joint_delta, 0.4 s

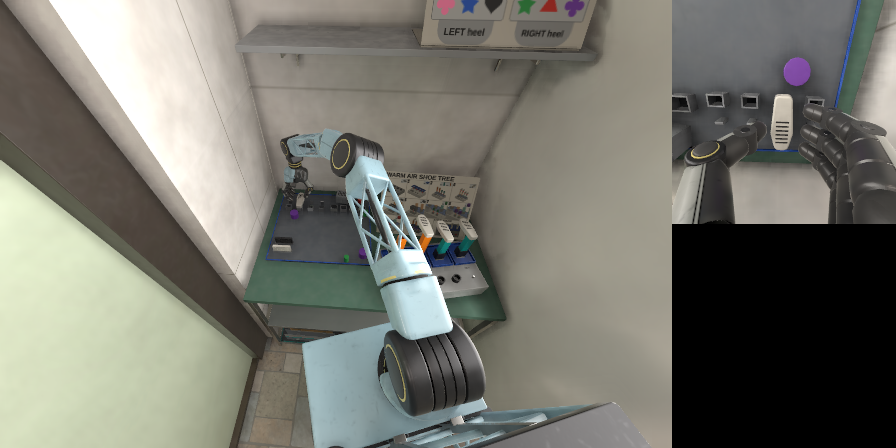R joints 2 73 30 52 -31 62 -50, 942 173 96, -1 3 -100, 28 96 3, 46, tips 0 -36 176, 30 33 178, 0 33 178, -30 33 178. Torso joints 606. Base. Camera 16 187 952, 62 -14 -77, -22 -98 0

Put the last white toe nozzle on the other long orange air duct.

R498510495498498483502501t500500500i500500500m500500500r500500500 B500500500
